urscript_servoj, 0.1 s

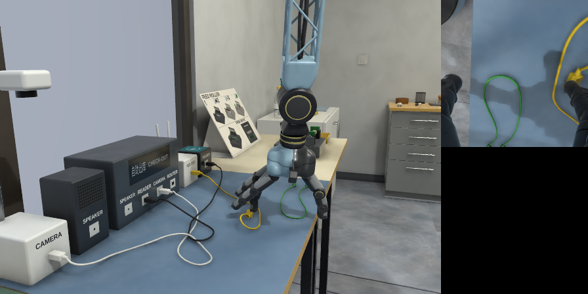R joints 8 51 -15 124 -19 0 7, 537 -237 30, 3 -21 -98, 100 -7 5, 146, tips 0 -87 176, 30 125 157, 0 83 179, -30 125 157. Torso joints 605. Camera 603 678 382, 11 -97 -21, -99 -11 -1
servoj([0.1372, 0.8929, -0.2533, 2.1676, -0.3274, 0.0010, 0.1167])
rq_move(11)
set_thumb([0.000, -0.087, 0.176])
set_index([0.030, 0.125, 0.157])
set_middle([0.000, 0.083, 0.179])
set_ring([-0.030, 0.125, 0.157])
set_torso([0.605])

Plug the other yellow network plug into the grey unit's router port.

servoj([0.1368, 0.9013, -0.2529, 2.1645, -0.3272, 0.0058, 0.1167])
rq_move(10)
set_thumb([0.000, -0.086, 0.176])
set_middle([0.000, 0.084, 0.179])
set_ring([-0.030, 0.124, 0.157])
